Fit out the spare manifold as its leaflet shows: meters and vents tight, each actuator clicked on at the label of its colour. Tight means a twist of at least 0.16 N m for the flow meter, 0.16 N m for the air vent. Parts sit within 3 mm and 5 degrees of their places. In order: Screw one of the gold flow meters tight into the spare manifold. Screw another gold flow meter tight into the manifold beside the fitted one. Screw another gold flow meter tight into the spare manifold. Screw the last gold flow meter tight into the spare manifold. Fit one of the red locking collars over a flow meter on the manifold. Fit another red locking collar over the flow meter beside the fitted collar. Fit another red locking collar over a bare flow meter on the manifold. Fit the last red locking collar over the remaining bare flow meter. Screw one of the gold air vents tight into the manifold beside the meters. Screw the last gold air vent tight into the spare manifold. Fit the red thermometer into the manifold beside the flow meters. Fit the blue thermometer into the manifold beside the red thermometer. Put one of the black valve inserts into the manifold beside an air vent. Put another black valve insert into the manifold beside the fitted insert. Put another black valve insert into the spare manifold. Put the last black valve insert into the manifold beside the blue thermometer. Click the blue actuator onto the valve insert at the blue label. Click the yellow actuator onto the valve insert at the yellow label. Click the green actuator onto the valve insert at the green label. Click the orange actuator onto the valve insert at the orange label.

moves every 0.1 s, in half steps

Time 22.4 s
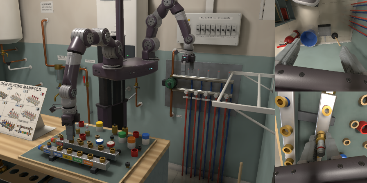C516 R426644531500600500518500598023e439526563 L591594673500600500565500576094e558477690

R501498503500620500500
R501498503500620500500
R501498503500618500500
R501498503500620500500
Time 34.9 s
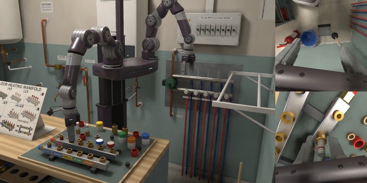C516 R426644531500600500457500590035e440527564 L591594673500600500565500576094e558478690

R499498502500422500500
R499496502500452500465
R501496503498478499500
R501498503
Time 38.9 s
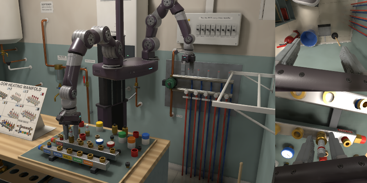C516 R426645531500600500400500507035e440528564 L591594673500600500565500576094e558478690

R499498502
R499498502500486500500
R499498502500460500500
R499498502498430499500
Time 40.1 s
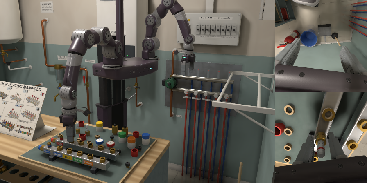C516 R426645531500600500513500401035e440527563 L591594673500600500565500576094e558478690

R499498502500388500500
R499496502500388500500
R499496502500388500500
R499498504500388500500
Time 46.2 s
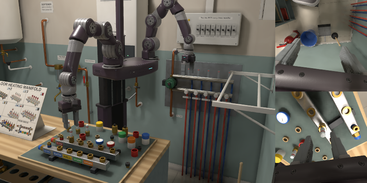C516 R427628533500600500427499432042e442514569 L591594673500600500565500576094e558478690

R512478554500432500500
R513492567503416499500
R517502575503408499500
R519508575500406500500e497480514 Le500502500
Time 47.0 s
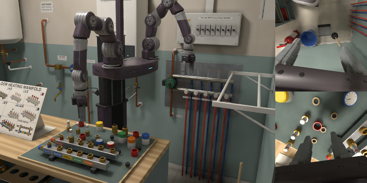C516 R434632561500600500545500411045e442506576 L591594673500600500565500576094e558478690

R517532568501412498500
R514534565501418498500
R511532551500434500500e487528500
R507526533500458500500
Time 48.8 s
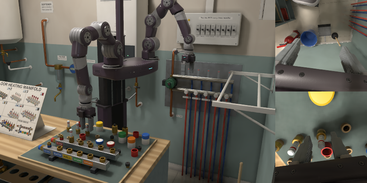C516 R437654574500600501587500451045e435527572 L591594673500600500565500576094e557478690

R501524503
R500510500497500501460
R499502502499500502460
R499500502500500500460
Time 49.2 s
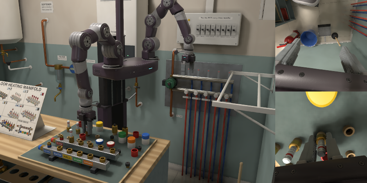C516 R437657574500600500587500451024e435530571 L591594673500600500565500576094e557478690

hold
R501494503
R499484502
R501468498500496500500
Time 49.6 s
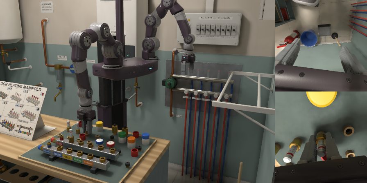C516 R437656574500600500587500451023e435529571 L591594673500600500565500576094e557478690

R500454494500488500500
R500444477500466500500
R503440452500438500500
R504446433500418500500e537454503 Le500498500
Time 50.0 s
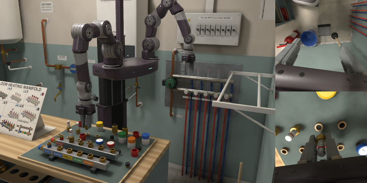C516 R437646569500600500597500474023e439519572 L591594674500600500565500576094e557478690

R503454424500410500500e534468500
R505462425500408500500e526480493
R506468426500408500500e523488485
R505476425500408500500e519498484
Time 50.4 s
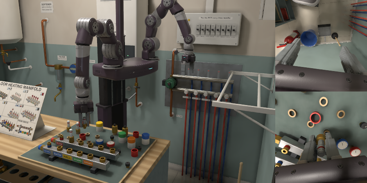C516 R438638553500600501592500539023e445513571 L591594673500600500565500576094e557478690

R503482424498408499500e513506481
R503486424498408499500e511512481
R503490422498406499500 Le504498500
R504502427498412499500
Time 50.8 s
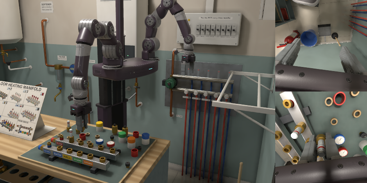C516 R438635537500600501548499588023e448516567 L591594673500600500565500576094e557478690

R503512435498418499500
R502522454497436501500
R502522473497462501500
R501518492498484499500
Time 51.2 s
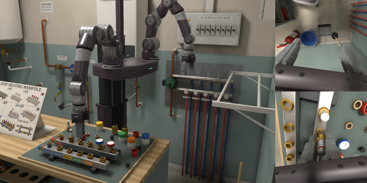C516 R439639526500600501504499600023e449523562 L591594673500600500565500576094e558478690

R500510500498494499500
R499506502
hold
hold
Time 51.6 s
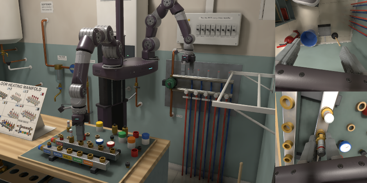C516 R439641525500600500501500600023e449525562 L591594673500600500565500576094e558478690

hold
hold
R499500502
R499504502
R499506502
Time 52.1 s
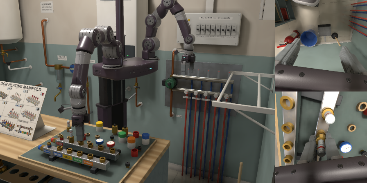C516 R439642525500600500501500600023e449526561 L591594673500600500565500576094e558478690

R500508504
R500506504
R499502502
hold
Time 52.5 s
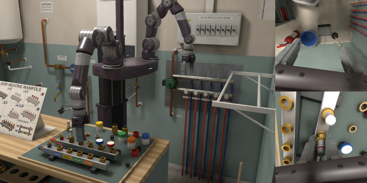C516 R439643525500600500501500600023e449527561 L591594673500600500565500576094e558478690

R499500504
hold
hold
R499500502500528500500
R499500502500560500500
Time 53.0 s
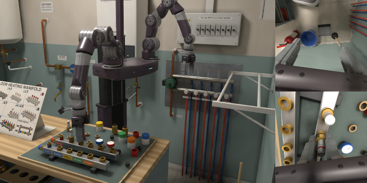C516 R439643525500600500508500600023e448527561 L591594673500600500565500576094e558478690

R499500502500588500500
R499500502500606500500
R499500502500614500500
R499500502500616500500
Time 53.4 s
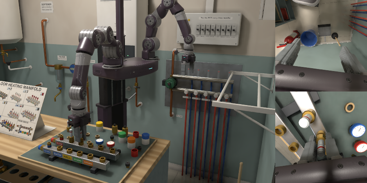C516 R439643525500600500571500571023e448527561 L591594673500600500565500576094e558478690

R499500502500618500500
R499500502500618500500
R499500502500618500500
R499500502500618500500
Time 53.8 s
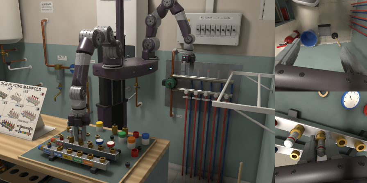C516 R439643525500600500600500494023e449527561 L591594673500600500565500576094e558478690

R499498502500616500500
R499498502500618500500
R499498502500618500500
R500498500500616500500
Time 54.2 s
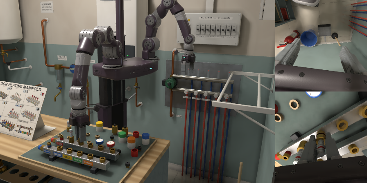C516 R439643525500600500562500421023e449527561 L591594673500600500565500576094e558478690

R500500500500616500500
R500500500500616500500
R499500502500616500500
R499500502500616500500
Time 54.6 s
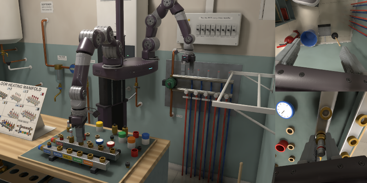C516 R439643525500600500483500401023e449527561 L591594674500600500565500576094e558478690

R499500502500616500500
R499500502500616500500
R499500502500618500500
R499500502500612500500
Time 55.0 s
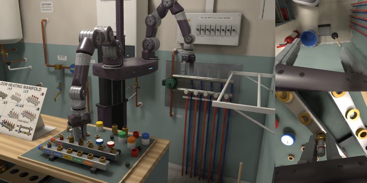C516 R439643525500600500415500447023e449527561 L591594673500600500565500576094e558478690

R499500502500590500500
R499500502500564500500
R499500502500534500500
hold
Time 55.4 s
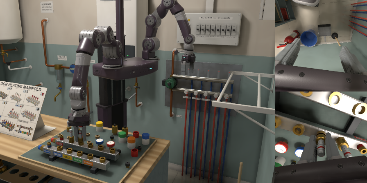C516 R439643525500600500400500494023e449527561 L591594673500600500565500576094e558478690

hold
hold
R499500502500500500514
R499500502500500500512
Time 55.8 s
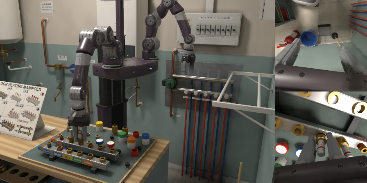C516 R439644525500600500400500495037e449527561 L591594673500600500565500576094e558478690

hold
hold
R500498504500484500500
R500498504500456500500
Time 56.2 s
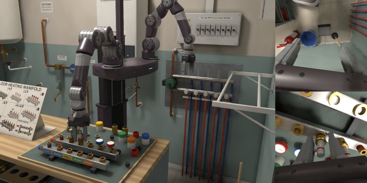C516 R439644525500600500401500487035e449528561 L591594673500600500565500576094e558478690

R499498502500426500500
R500496500498400499500
R499496502500386500500
R499498504500382500500
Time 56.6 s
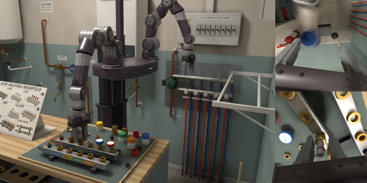C516 R438644525500600500435500424035e449528561 L591594673500600500565500576094e558478690

R501498503500380500500
R501498503500382500500
R501496503500380500500
R499498502500382500500
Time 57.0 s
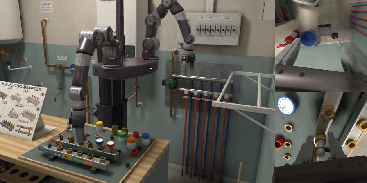C516 R439644525500600500515500401035e449528561 L591594673500600500565500576094e558478690

R499498502500382500500
R501498503501382498500
R501496503501380498500
R500496504500380500500
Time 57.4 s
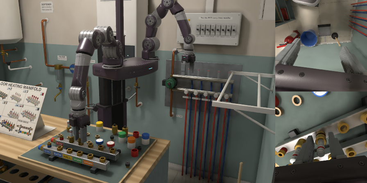C516 R439644525500600500585500447035e449528561 L591594673500600500565500576094e558478690

R500498504500380500500
R500498504500380500500
R499498502500382500500
R499496502500382500500
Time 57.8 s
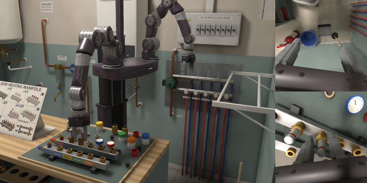C516 R439644525500600500596500530035e449528561 L591594673500600500565500576094e558478690

R499496502500382500500
R501498503498382499500
R501498503498382499500
R501498503500380500500
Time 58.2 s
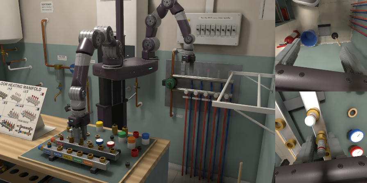C516 R439644525500600500540500592035e448528561 L591594673500600500565500576094e558478690

R499498502499380502500
R499498502499380502500
R500496504500380500500
R500496504500380500500
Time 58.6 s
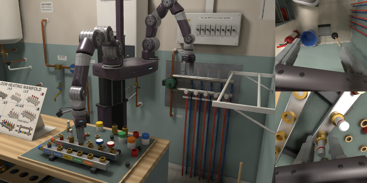C516 R439644525500600500456500590035e449528561 L591594673500600500565500576094e558478690

R500498504500396500500
R501498503500422500500
R499498502500452500465
R499498502498478499500
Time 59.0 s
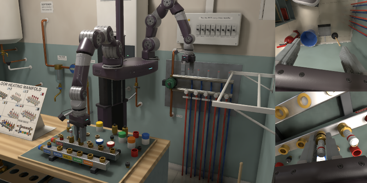C516 R439644525500600500418499558024e449528561 L591594673500600500565500576094e558478690

hold
hold
R499498502500516500500
R499498502500544500500
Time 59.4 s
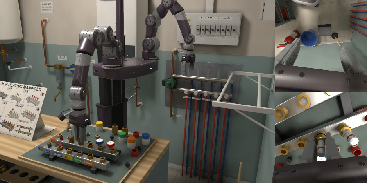C516 R439644525500600500423500563023e449528561 L591594673500600500565500576094e558478690

R500498504500574500500
R500498504500598500500
R500498504500614500500
R500498504500618500500
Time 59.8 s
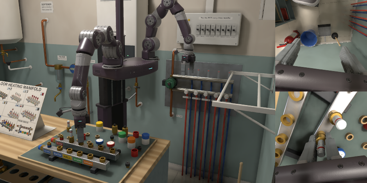C516 R439644525500600500484500599023e449527561 L591594673500600500565500576094e558478690

R500498504500620500500
R501498503500618500500
R501498503500618500500
R499498502500620500500
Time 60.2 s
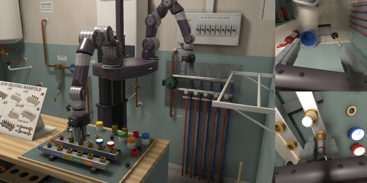C516 R439644525500600500564500577023e449528561 L591594673500600500565500576094e558478690

R499498502500620500500
R499498502500620500500
R499498502500618500500
R499498502500618500500
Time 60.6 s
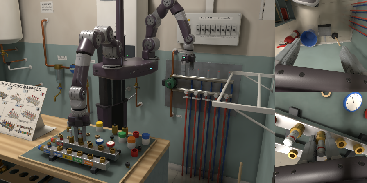C516 R439644525500600500600500501023e449528561 L591594673500600500565500576094e558478690

R499498502500620500500
R499498502500620500500
R499498502500618500500
R499498502500618500500
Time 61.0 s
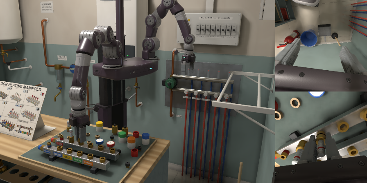C516 R439644525500600500566500425023e449528561 L591594673500600500565500576094e558478690

R499498502500620500500
R499498502500620500500
R497498501500620500500
R497498501500618500500
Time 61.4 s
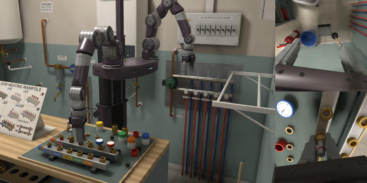C516 R439644525500600500486500401023e449528561 L591594673500600500565500576094e558478690

R497498501500618500500
R499498502500620500500
R499498502500620500500
R499498502500620500500
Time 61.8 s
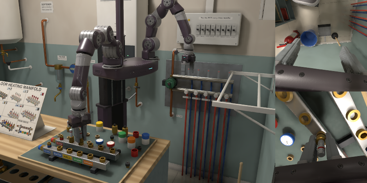C516 R439644525500600500416500446023e449528562 L591594673500600500565500576094e558478690

R499498502500606500500
R499498502500580500500
R499498502500550500500
hold
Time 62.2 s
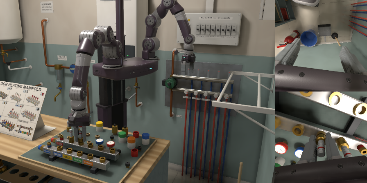C516 R439644525500600500400500494023e449528561 L591594673500600500565500576094e558478690

hold
R499498502500500500500
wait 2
R499498502500500500515
R499498502500500500512
hold
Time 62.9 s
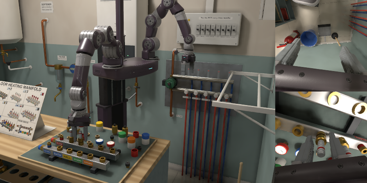C516 R439644525500600500400500494035e449528561 L591594673500600500565500576094e558478690

hold
R500498504500484500500
R500498504500458500500
R500496504500426500500
